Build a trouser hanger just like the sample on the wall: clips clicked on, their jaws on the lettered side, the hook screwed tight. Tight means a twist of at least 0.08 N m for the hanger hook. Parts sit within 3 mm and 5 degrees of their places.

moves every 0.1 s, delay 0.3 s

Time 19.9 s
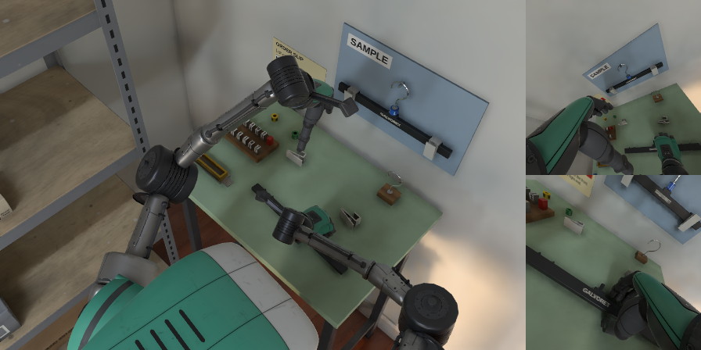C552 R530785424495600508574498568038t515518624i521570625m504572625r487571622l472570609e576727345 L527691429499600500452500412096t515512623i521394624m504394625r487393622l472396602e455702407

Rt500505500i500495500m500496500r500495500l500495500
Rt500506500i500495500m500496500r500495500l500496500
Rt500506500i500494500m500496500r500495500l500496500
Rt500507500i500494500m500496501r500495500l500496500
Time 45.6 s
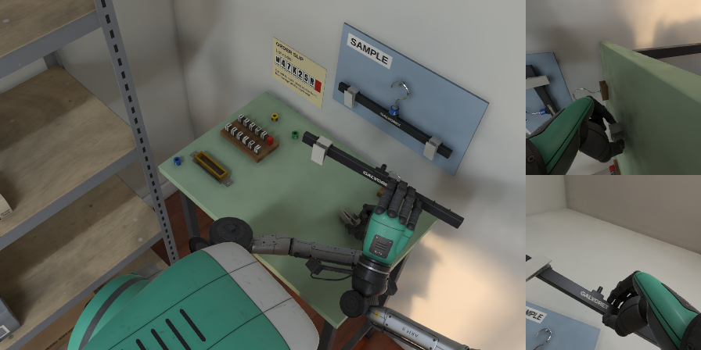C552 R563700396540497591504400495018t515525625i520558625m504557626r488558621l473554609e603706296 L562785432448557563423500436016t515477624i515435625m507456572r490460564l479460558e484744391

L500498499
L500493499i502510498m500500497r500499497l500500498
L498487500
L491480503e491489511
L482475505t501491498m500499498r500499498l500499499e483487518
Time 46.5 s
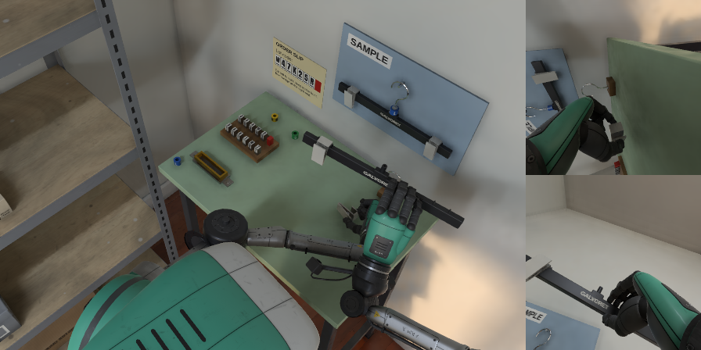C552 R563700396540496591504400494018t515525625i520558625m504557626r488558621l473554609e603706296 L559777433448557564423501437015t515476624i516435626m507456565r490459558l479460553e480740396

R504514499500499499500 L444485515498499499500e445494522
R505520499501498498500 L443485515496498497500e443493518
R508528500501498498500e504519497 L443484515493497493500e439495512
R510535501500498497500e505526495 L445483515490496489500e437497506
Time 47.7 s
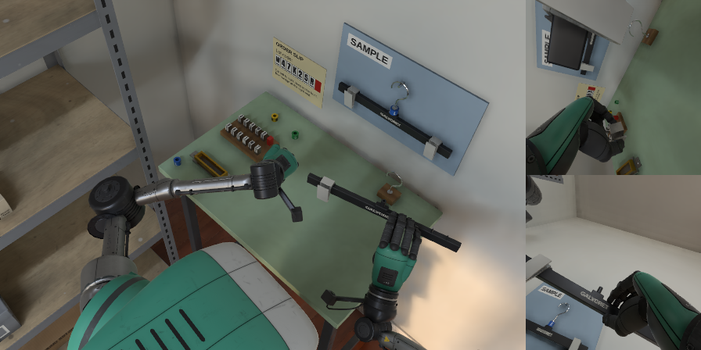C552 R570730397534493594495400494018t515525625i520558625m504557626r488558621l473554609e606723294 L509751445471588537430507429016t515476624i516435626m507456564r490457557l478458552e424733411

R474506515 L533454490485495481500
R471502516 L533455490485495481500
R470501517e488506532 L534458488485495481500
R470500517e487505532 L535462484485495481500t502491498
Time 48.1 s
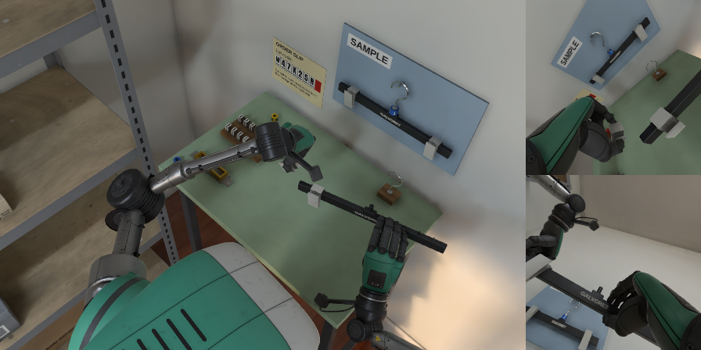C552 R565738401532492594494400494018t515525625i520558625m504557626r488558621l473554609e604730302 L522733441493599515437507422015t515476624i516435626m507456564r490457557l478458552e436729413

R470500516e485505531 L537469479485495481500
R470501516e485507529 L538476475485496482500
R473499516e485506526 L537481470487496483500
R475500514e485507523 L534488467488496485500
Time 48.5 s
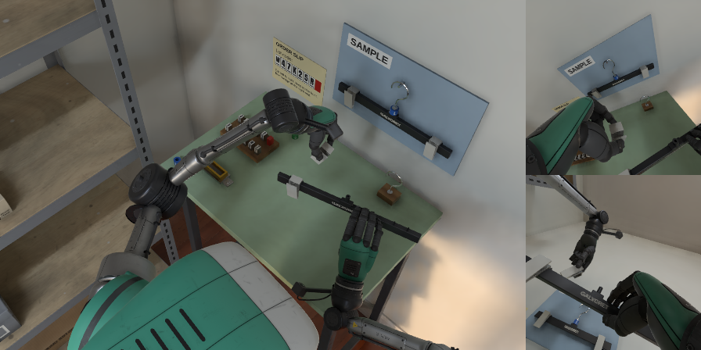C552 R552739408532492594494400494018t515525625i520558625m504557626r488558621l473554609e599732315 L538715435520598493445505417015t515476624i516435626m507456564r490457557l478458552e448723412

R479500511e487505518 L524499465491497489500
R483500509 L512509464494498492500
R488500506 L498523466
R492500504 L490531471e484525503
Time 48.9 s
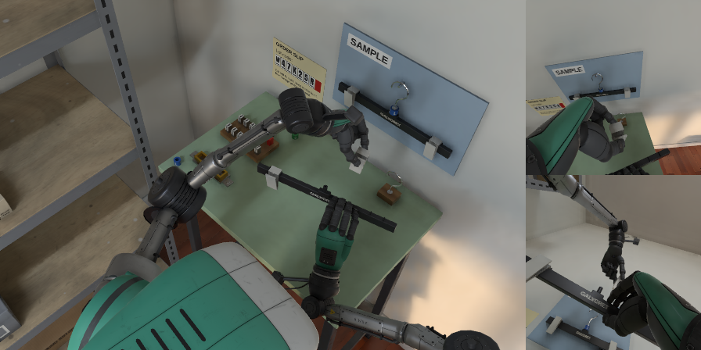C552 R541739415532492594494400494018t515525625i520558625m504557626r488558621l473554609e593736327 L554707423543587476451501413015t516476624i516435626m507456564r490457557l478458552e458724409

L489534479
L492532487
L497526495
L500521501
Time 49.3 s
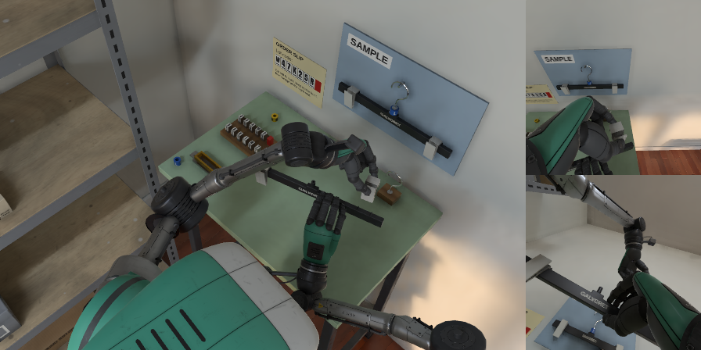C552 R536739418532492594494400494018t515525625i520558625m504557626r488558621l473554609e589737331 L555714409550582473453500412015t516476624i516435626m507456564r490457557l478458552e457733409

L501514503
L501508502
L500503501t500492499
hold
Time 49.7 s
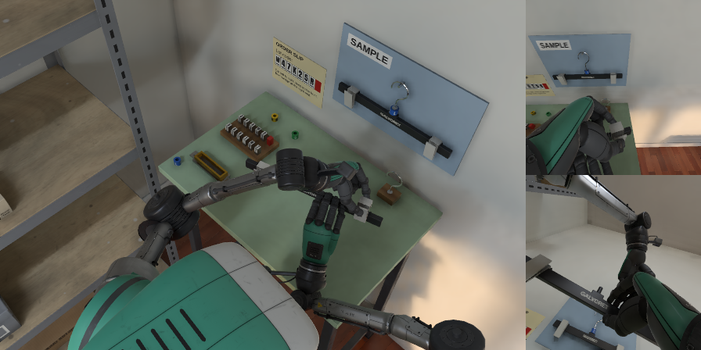C552 R536739418532492594494400494018t515525625i520558625m504557626r488558621l473554609e589737331 L554726406550583473453500412015t516476624i516435626m507456564r490457557l478458552e452740409

L500500500
hold
hold
hold
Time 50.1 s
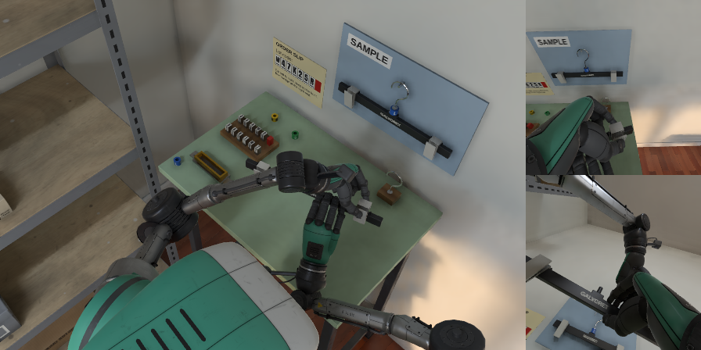C552 R535739418532492594494400494018t515525625i520558625m504557626r488558621l473554609e589737331 L554728407549583473452499412016t516476624i516435626m507456564r490457557l478458552e451741409

hold
hold
hold
L500499499
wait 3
L500500501501501500500
L500502503502501501500
L501504504503501503500
R500499500500500499500 L502505505505501504500
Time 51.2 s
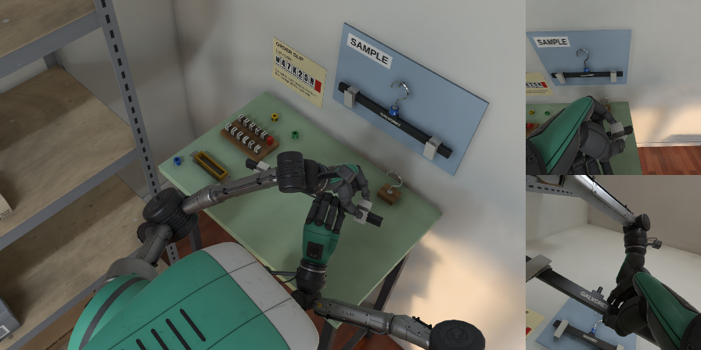C552 R536739418532492594494400494018t515525625i520558625m504557626r488558621l473554609e589737331 L554728407549583473452500412016t516476625i516435626m507456564r490457557l478458552e452741409

R500499500500500498500 L502505503506501506500
R500499499499500497500 L502506501506501508500
R499500499498499496500 L501508499505501508500
R499500500497499496500 L500510499504500507500
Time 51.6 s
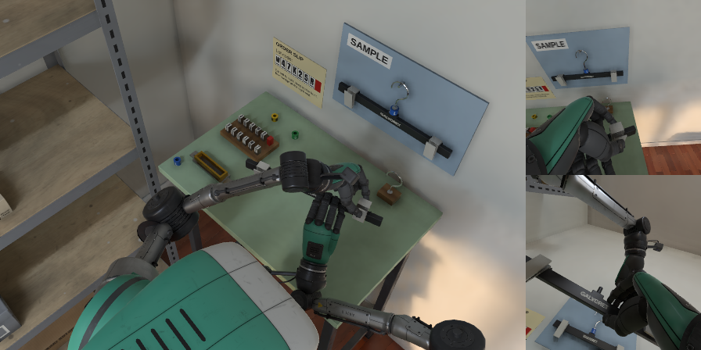C552 R536739418532492594493400494018t515525625i520558625m504557626r488558621l473554609e589737331 L554730409545586477451502413016t516476625i516435626m507456564r490457557l478458552e452741409

R500500500498500496500 L500510499503500505500
R500499500498500496500 L500508499502500503500
R500500500498500497500 L500506499
R500499500498500497500 L500505499
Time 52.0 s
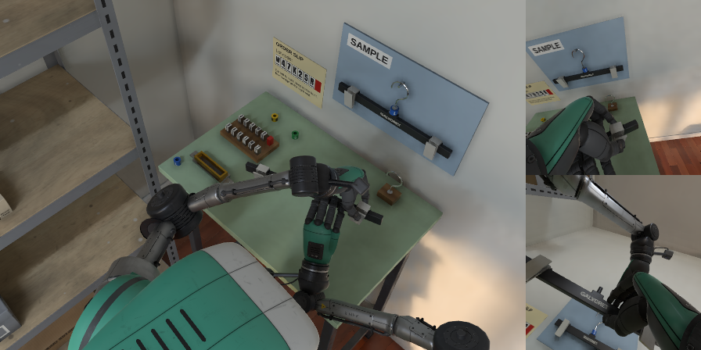C552 R535739418531493595488401497018t515525625i520558625m504557626r488558621l473554609e591736330 L554734409535592482450502414016t516476625i516435626m507456564r490457557l478458552e454738409

R500499499498500497500 L501503499
R500499499498500496500t497527491m501493496e502492499 L501501499
R500499500497500494500 L502500498
R499499500496500492500
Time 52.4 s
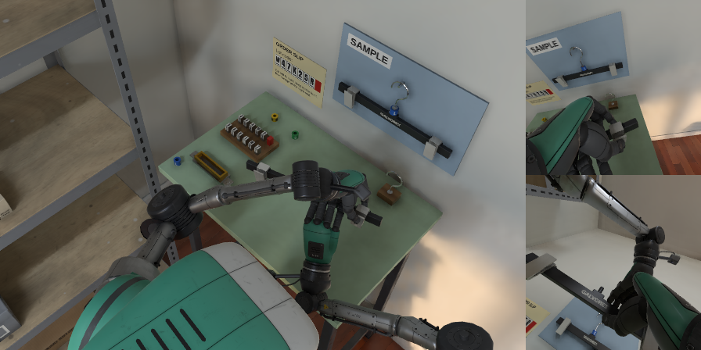C552 R535740418531494595483401500018t516524625i520558625m504556625r488556620l473554609e591734329 L555736409534593483450503414016t516476625i516435626m507456564r490457557l478458552e454739409

R499499500495500491500
R499499499495500491500t495528491i501486494m500494498r500499500 L501500499
R499500500495500491500
R498500500495500491500t493528491m500495498r500501501
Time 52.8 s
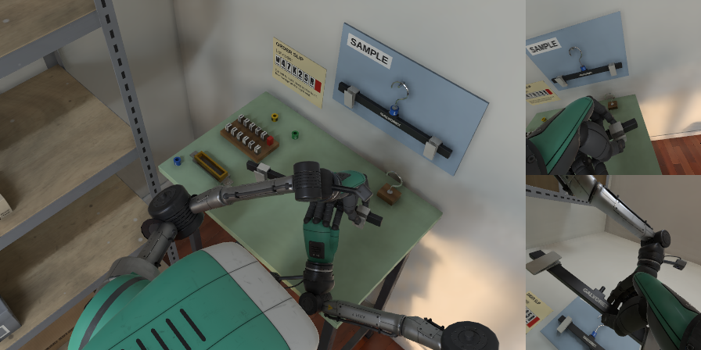C552 R535740418530496595475403504018t517524625i520558625m504556625r488554620l473554609e593731328 L555736408534593483450503414016t516476625i516435626m507456564r490457557l478458552e455739409

R498499500495499491500
R499498500495499491500i499487495m500496498e503486495
hold
R500498500499500498500
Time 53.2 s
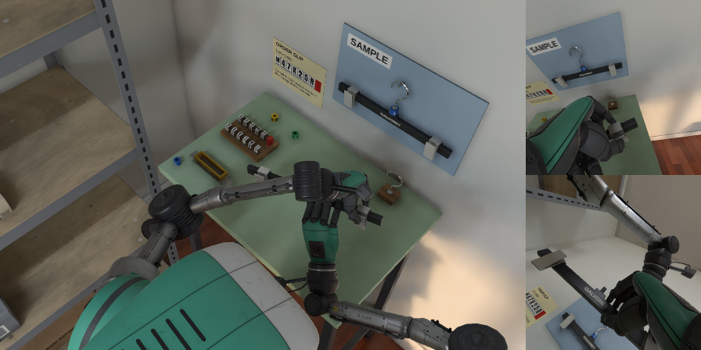C552 R535740418530499595463408511017t517524625i522556624m504556625r488554620l473554609e595728326 L555736408534593483450503414015t516476625i516435626m507456564r490457557l478458552e455738409

R500499500503500506500
R500498500507500513500t492527491r500499500 L500502500
R500499500509500516500 L499501500
R500498500510501516500m501493497e490518512
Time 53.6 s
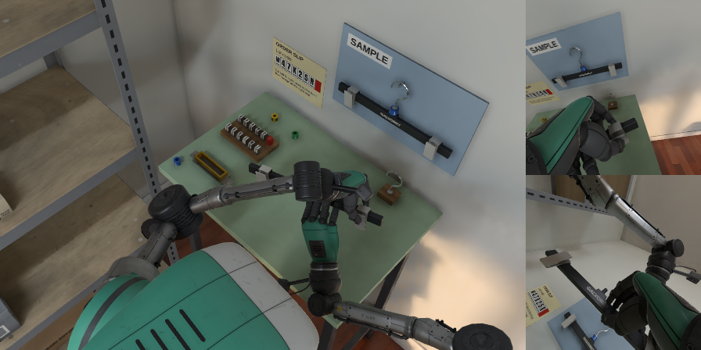C552 R535740418530500596459410513017t517525625i521557625m503556625r488554621l473554609e595725325 L555736408534593483450503414015t516476625i516435626m507456564r490457557l478458552e455738409

R500499499510501517500e489517512 L498500500
R501499499509501516500t497526491i499490496m501491496r500496498e489516510
R502500499505500510500 L499500501
R502499500502500504500t500525492i499493497m501489495r501493497
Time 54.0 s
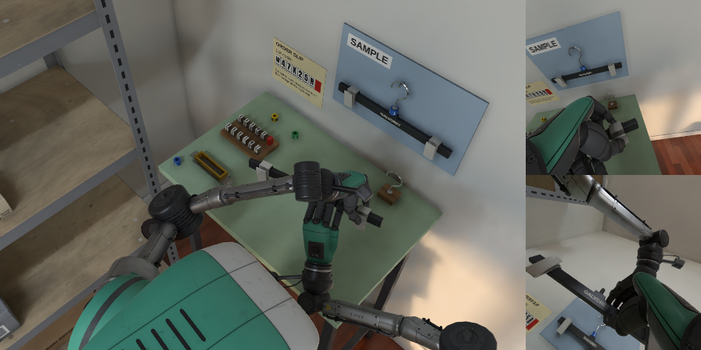C552 R535739418530494595481402500017t513526625i522556625m503558626r488556622l473554609e592732328 L555736408534593483450502414015t516476625i516435626m507456564r490457557l478458552e455738409

Lt498491498i500509497
Rt502525492
R501501499
hold
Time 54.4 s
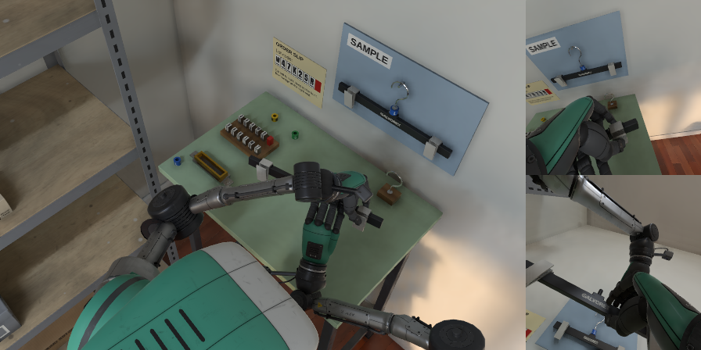C552 R535739418531491595494400493016t511526624i521554624m504559626r488558622l473554609e589737331 L555737408534593483449502414015t517476625i516435626m507456564r490457557l478458552e455739409

Rt503526492r500493497
hold
hold
L499498501502499503500
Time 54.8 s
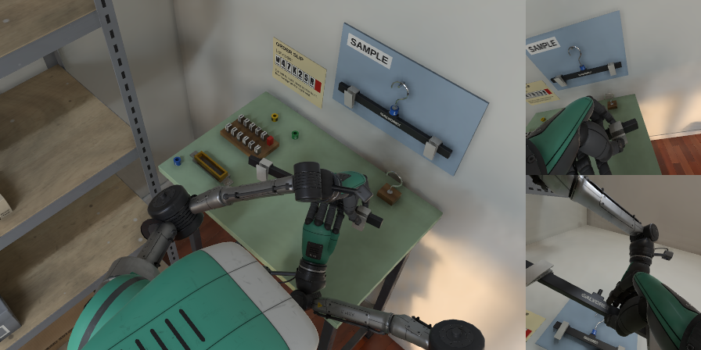C552 R535739418531491595494400493016t512526625i521554624m504559626r488558622l473554609e589737331 L555737408534593483449502414015t516475624i515435626m507456564r490457557l478458552e455739409

L500497500504499507500
Rt504526492 L501497499507499510500
L501497499508500512500
L501497500507500511500
L500498500505499509500
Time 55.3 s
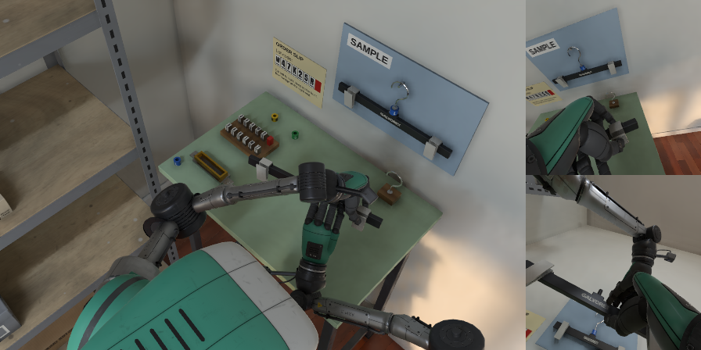C552 R535739418531491595494400493016t512526625i521554624m504559626r487558622l473554609e589737331 L555737408528595486450502414015t516475624i515435626m507456564r490457557l478458552e457737409

L499498501504499505500
Rt505526492i499494498
hold
L499498501
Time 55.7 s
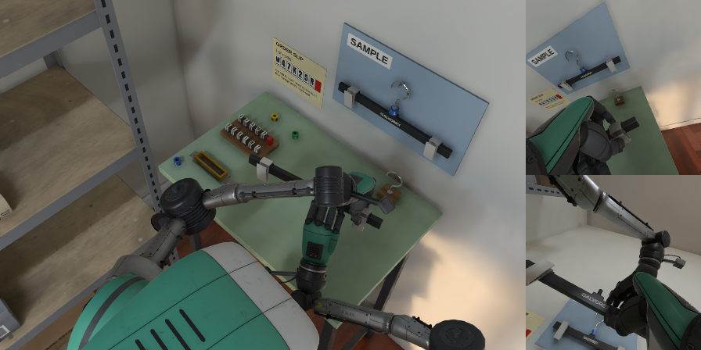C552 R535739418531491595494400493016t512526625i521554624m504559626r487558622l473554609e589737331 L555737408514599494450502414015t516475624i515435626m507456564r490457557l478458552e462731408

hold
hold
Rt505522493i500496498 Lt499488497i502514496
Rt503516496i500497499m500492496r501495498 Lt499485496i502516495
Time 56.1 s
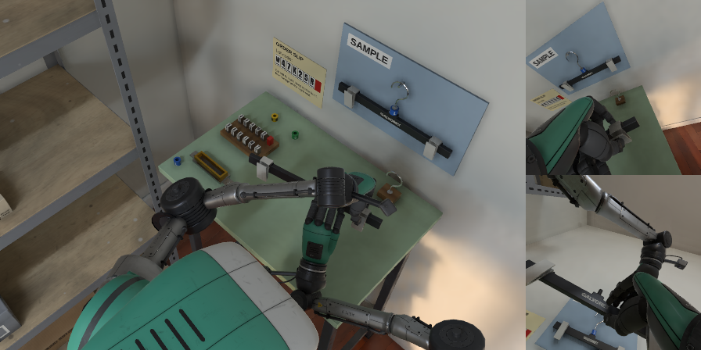C552 R535739418531491595493400493016t513526625i521554624m504559626r487558622l473554609e589737331 L555737408513599495450502414015t516475624i515435626m507456564r490457557l478458552e463730407

Rt501505499i500499500m500497499r500498499 Li503517495
Rt500499500i500501500m500501500r500501500 Lm500499499r499500499l500500499
Rt500499500i500502500m500501500r500501500l500502500
Rt500499500i500503500m500502500r500502500l500503500
Rt500499500i500503501m500503500r500502500l500504500
Rt500497499i500508500m500507499r500507500l500507500
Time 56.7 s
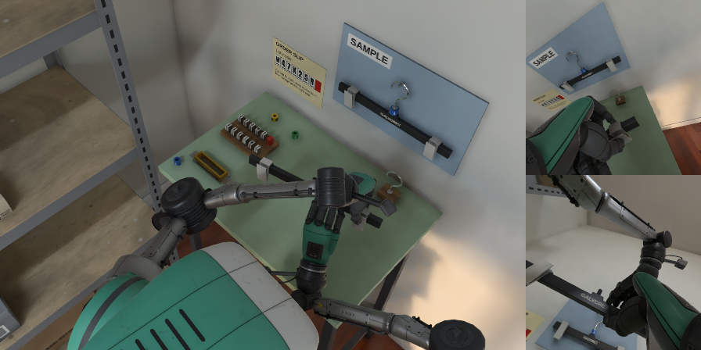C552 R535739418531491595494400493019t513523625i521554624m504560627r487559622l473554609e589737331 L555737408513599495450502414015t516475624i516435626m507455563r490457556l478458551e463730407

Rt501497499i500510501m500509499r500509500l500510500
Rt501499499i500509500m500506499
Rt502502500i500506501l500509500
Rt502504500
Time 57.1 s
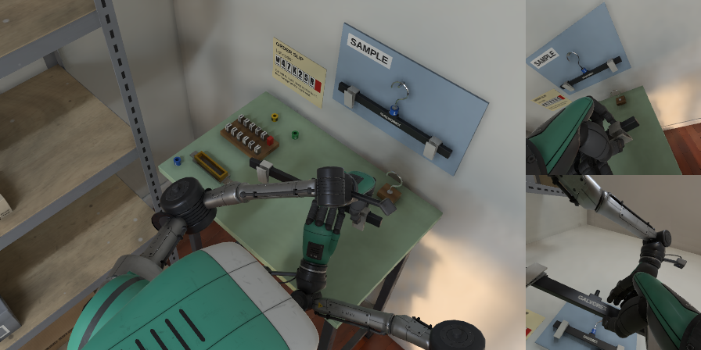C552 R535739418531492595494400493028t513520625i521560624m504565626r488564622l473560609e589737331 L555736408513599495450503413015t515475624i516435626m507455563r490457556l478458551e463730407

R500499500499501500500t502504500
R500499501498502501500t501504500
R499499502496504503500
R499499502494506504500t500503500
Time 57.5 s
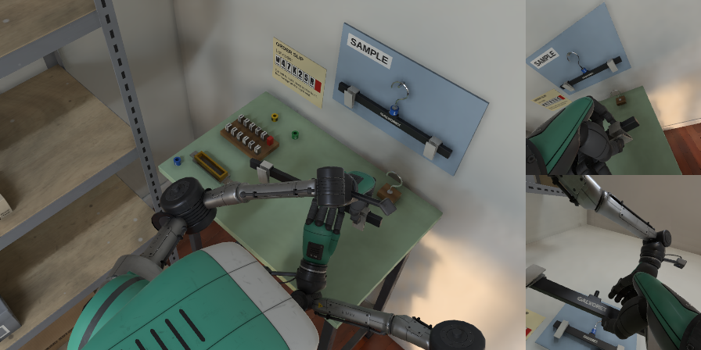C552 R535739418531492595494400494034t515520624i521568625m504569625r488570622l473570609e589737331 L555736408514599495450503413015t515475624i516435626m507455563r490457556l478458551e463730407

R499499502493507504500
R500498503493508505500 Lt502485497i502516495
R500498503493507505500
R500499503494506504500
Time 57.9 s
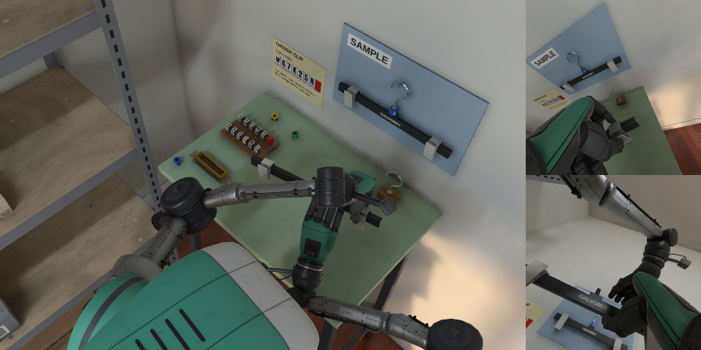C552 R536739419538500593498400500031t515523624i521568626m504569625r488570622l473571609e588738332 L555736408514599495450503414015t514475624i516435626m507455563r490457556l478458551e463730407

hold
hold
Rt500501499
hold
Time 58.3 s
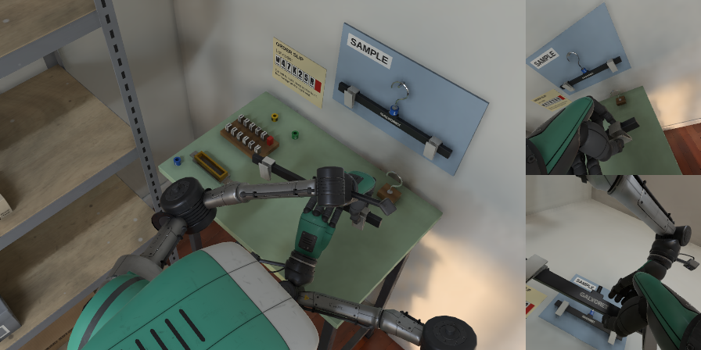C552 R536740420546510588504401509031t515523624i521568626m504569625r488570622l473571609e586739334 L555736408514599495450503414015t514475624i515435626m507455563r490457556l478458551e463730407

R500499500
Rt499500500
Rt500500501
hold
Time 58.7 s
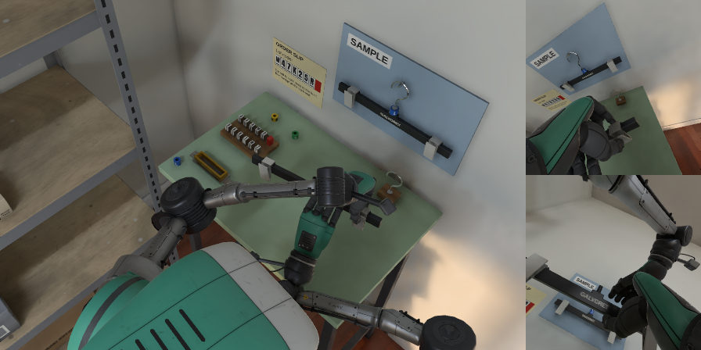C552 R536740420546510588504401510031t515523624i521568626m504569625r488570622l473571609e586739334 L555736408514599495450503414015t514475625i515435626m507455563r490457556l478458551e463730407

hold
Rt500501500
Lt503484496
L500499500500499501500t504481495i503519494e500494501
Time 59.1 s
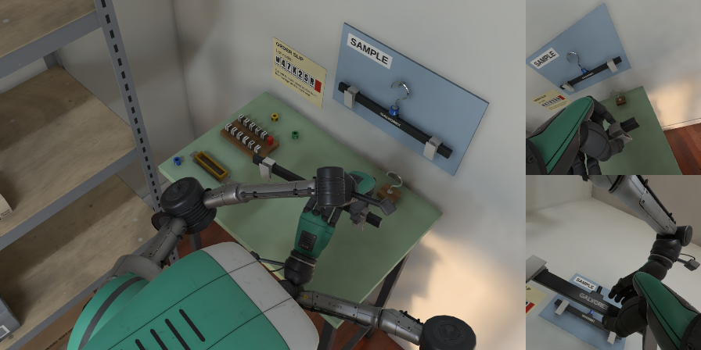C552 R536740420546510588504401509032t515522625i521568626m504569625r488570622l473571609e586739334 L555736408514599495450503414015t514475625i515435626m507455563r490457556l478458551e463730407

Rt500501499e500497502 L500499499501498502500e501489501
R501499501 L500499499502497503500t504480494e502487500
R501499501 L501499499502497503500e503488499
R501500501499501500500 L501499499502498503500e503488499
R501500501 L500500499502498503500e502489499
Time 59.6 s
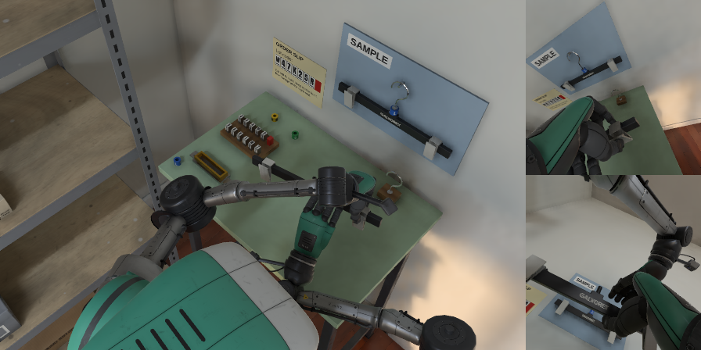C552 R536740420546510588504401510032t515522625i521568626m504569625r488570622l473571609e586739334 L555736408512599496451503413015t515475624i516436626m507455563r490457556l478458551e463728408

R501499501500500500500 L500500500501498502500e501491499
Le501495500
hold
R500500500t501501501
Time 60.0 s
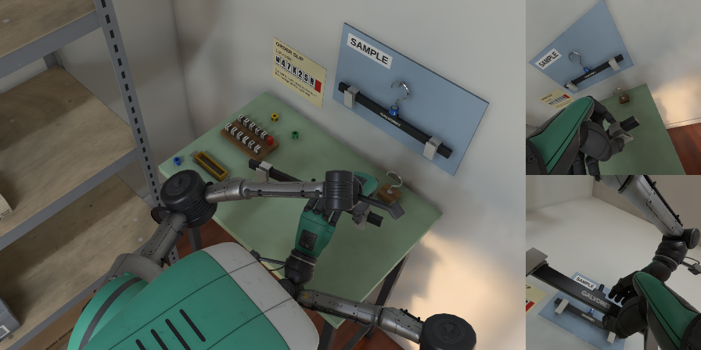C552 R537740420547511588504401510031t515522624i521568626m504569625r488570622l473571609e586738335 L555736408508600499454503412014t516474624i516435626m507455563r490457556l478458551e464723407

hold
L499499499
Rt500501500
hold
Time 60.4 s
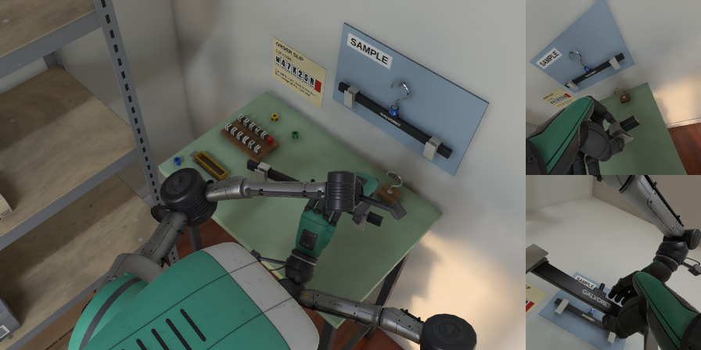C552 R537740421546511588504401510031t515522624i521568626m504569625r488570622l473571609e586739335 L555736408508600499454503411014t516474624i516435626m507455563r490457556l478458551e464722408

hold
R500500499500499499500
R499500498500498497500
R499499497500498496500
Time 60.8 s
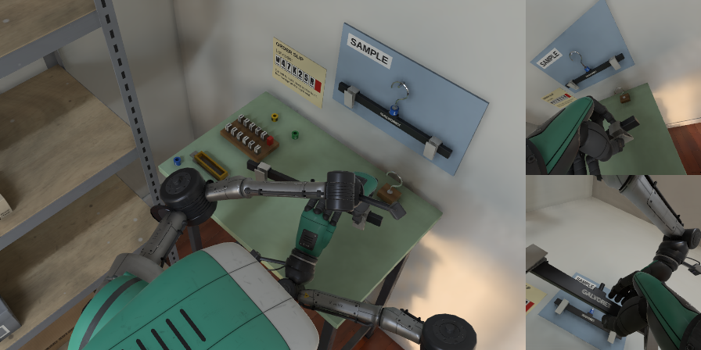C552 R537740420546511588504401510031t515523625i521568626m504569625r488570622l473571609e586739335 L555736408508600499454503411014t516474624i516435626m507455563r490457556l478458551e464722408

R499499497500498496500t499501499
R499500498500498497500
R499500499500499498500 Lt501481495i503520493
hold
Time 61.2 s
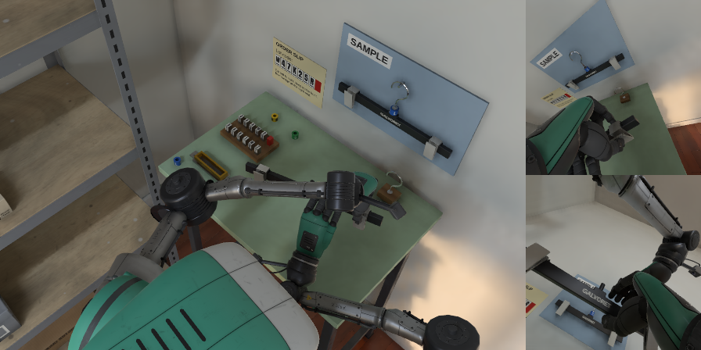C552 R536740420545509589500401510031t516522625i521568626m504569625r488570622l473571609e587738334 L555736408508600499454503411014t516474624i516435626m507455563r490457556l478458551e464722408

hold
Rt499500500i500497500m500497500r500496500l500497500
Rt500499500i500494500m500495500r500494500l500495500
Rm500495500r500494500
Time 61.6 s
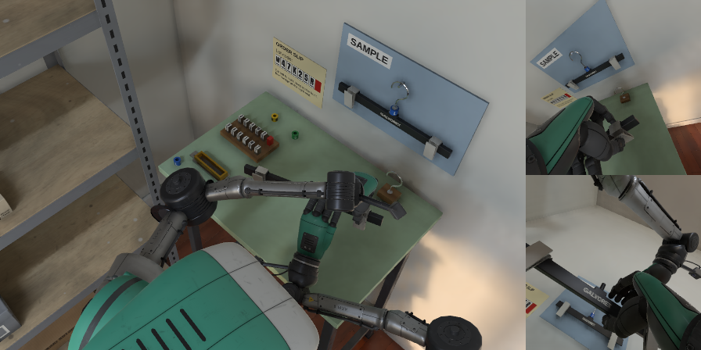C552 R536740419544508590498401510031t515522624i521568626m504569625r488570622l473571609e588737333 L555736408508600499454503411014t517475624i516435626m507455563r490457556l478458551e464722408

Ri500494500m500495500r500494500l500495500
Ri500494500m500495500r500494500l500495500
Ri500494500m500495500r500494500l500495500
Ri500494500m500495500r500494499l500495500
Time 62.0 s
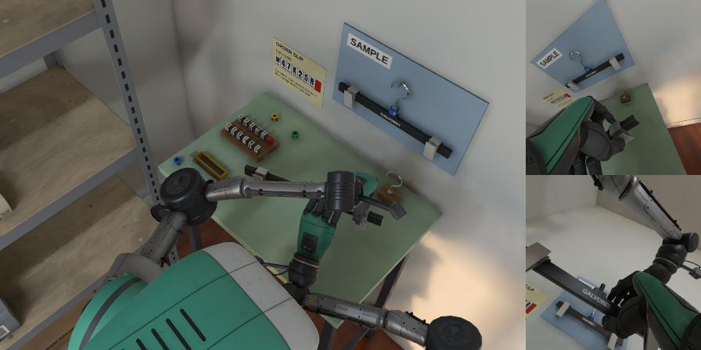C552 R536740419544508590498401510028t515521624i521563626m504564625r488564622l473566609e588737333 L555736408508600499454503411015t517475624i516436626m507455563r490457556l478458551e464722408

Ri500494500m500494500r500494499l500495500
Rm500494500r500494500l500495500
Ri500499499m500494500r500500499l500495500
Rt501508499i500496498m501499499r500498499l500494500
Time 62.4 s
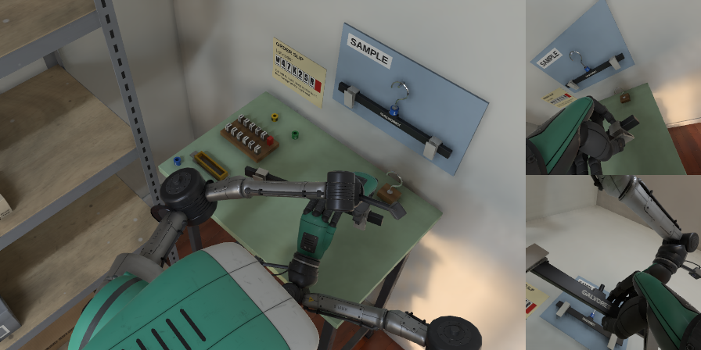C552 R536740419544508590498401510023t515520624i521557626m504558626r487557622l472560609e588737333 L555736408508600499454503411015t517475624i516436626m507455563r490457556l478458551e464722408

Rt502519497i499492497m501498498r501497499l500494500
Rt503528493i499487495m501495496r501498499
Rt503530492i499485495m500493497r501496499l501498499
Rt503530492i499484494m500492497r500496498l502497499
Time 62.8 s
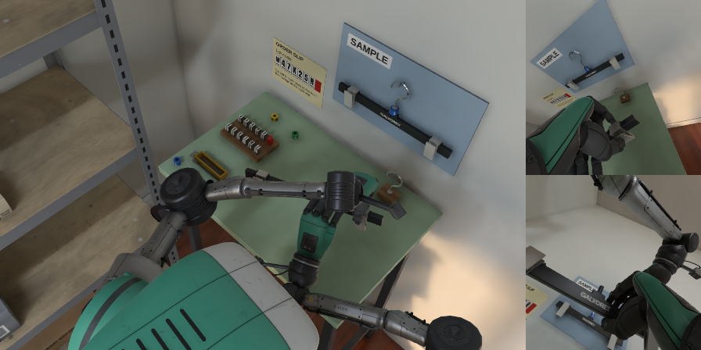C552 R536740419544508590498401510021t514519624i521554625m504555626r487555622l472554609e588737333 L555736408508600499454503411015t517475624i516435626m507455563r490457556l478458551e464722408

Rt502530492 Lt500486496i502515495
Rl501498499 Lt500495499i500505499
Lt500501500i500499500
Lt500501500i500499500
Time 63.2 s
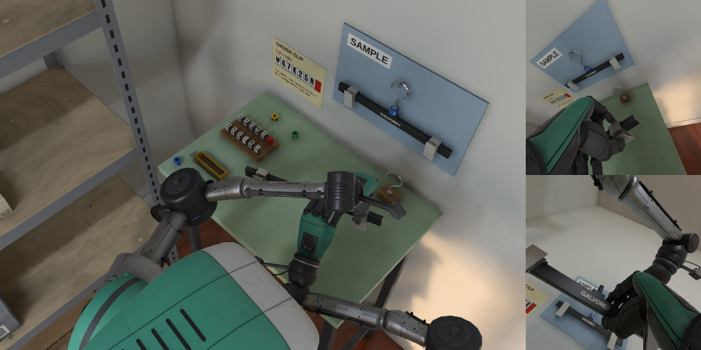C552 R536740419544508589497401510019t515520625i523553626m504554626r487555622l473552609e588737333 L555737408508600499454503411015t517475624i516435626m507455563r490457556l478458551e464722408

Lt500502500i500498500
Rt502531491l500499500 Lt500502500i500498500
Lt500505500i500493500m500501502r500501501l500501501
Lt500508500i500490500m500501505r501503503
Lt499505500m500500506r500502506l501502505
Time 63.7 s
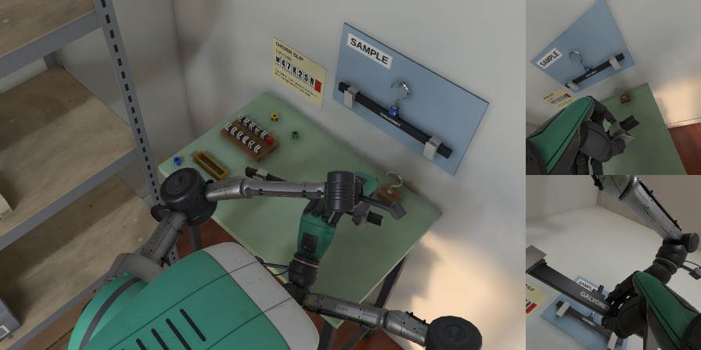C552 R536740419544508589497401510019t515520625i523553626m504554626r487554622l473552609e588737333 L555736408508600499454503411019t516477625i516433626m507455563r490457556l478458551e464722408

Lm500500506l501501504
Li499499499m499500506r500500503
Lm499501505r500500502l501501503
Lr500500502
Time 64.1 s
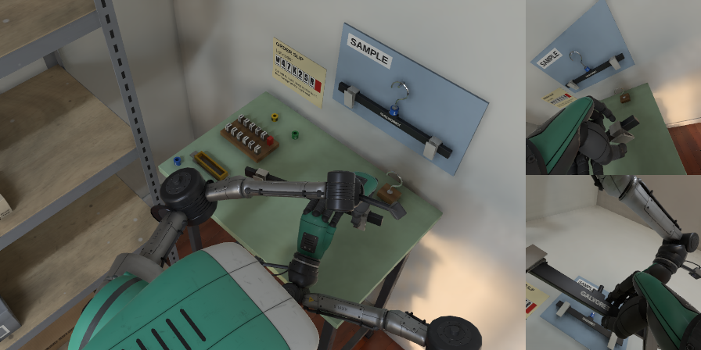C552 R536740419544508590498401510018t515520625i523553626m504554626r487554622l473552609e588737333 L555736408508600499454503411030t516484625i516423626m507455568r490460560l478460554e464722407

Lr500500502l501501503
L499498500r500500502e498493500
L498492502r500500502e495486501
L497485504r500500502l500499501e495484501
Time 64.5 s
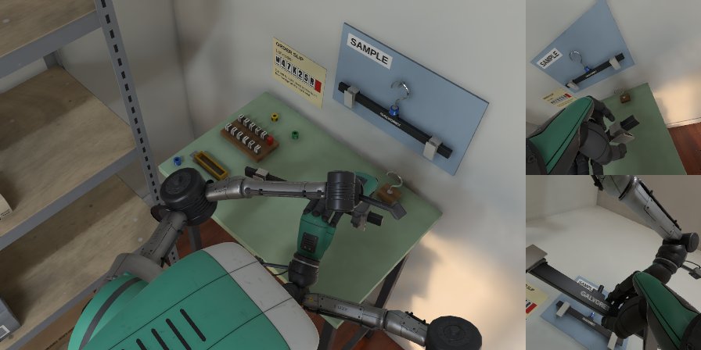C552 R536740419544508590498401510018t515520625i523553626m504554626r487554622l473552609e588737333 L555736408508600499454503411029t516484625i515423625m506456574r490460563l479461557e464722407

L495479505
L494474506
L495477505
L497485503
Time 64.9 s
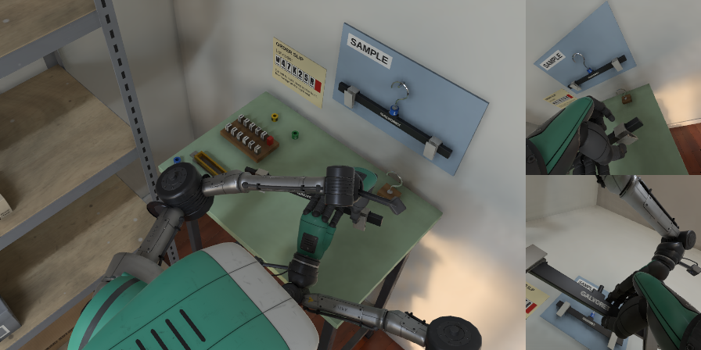C552 R536740419544508590498401510018t515520625i523553626m504554626r487554622l473552609e588737333 L554733409508600500454503411029t516484625i515423625m506456574r490460566l479461559e462718408

L498492501
Ri497484493
hold
hold
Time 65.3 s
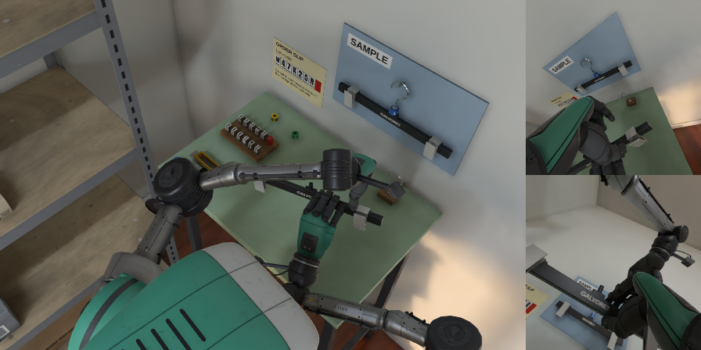C552 R536740419544508590498401510018t515520625i523553626m504554626r487554622l473552609e588737333 L553724411508600499454503411029t516484625i515423625m506456574r490460566l479461559e462714407

Lt499501500i500499501m500500501
Lt499507501i501492502m500499510
Ri494484493 Lt499517501i503482501m499486535
Lt500524499i506477499m499463547
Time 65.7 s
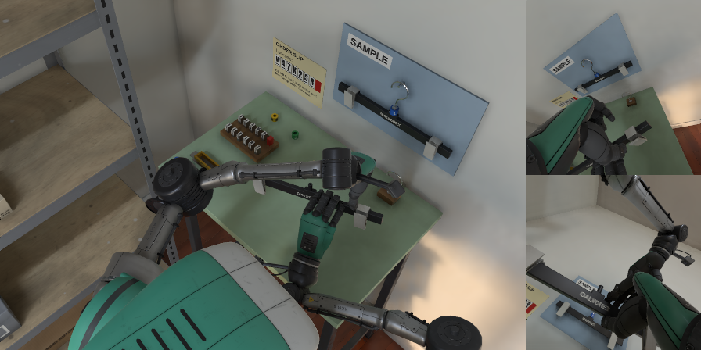C552 R536740419544508590498401510018t515520625i525552626m504554626r487554622l473552609e588737333 L553724411508600499454503411029t516484625i515423625m506456574r490460566l479461559e462713407

Lt501521498i505481498m499443539
Li506489497m501456517
Lm502474502
Lm502488499
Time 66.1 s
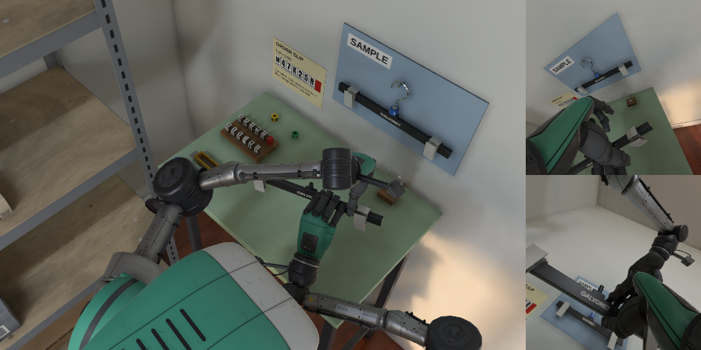C552 R536740419544508590498401510018t515520625i521553626m504554626r487554622l472551609e588737333 L553724411508600499454503411071t515504625i519401626m505435617r490460566l479461559e462713407

hold
Lm500496500
hold
hold
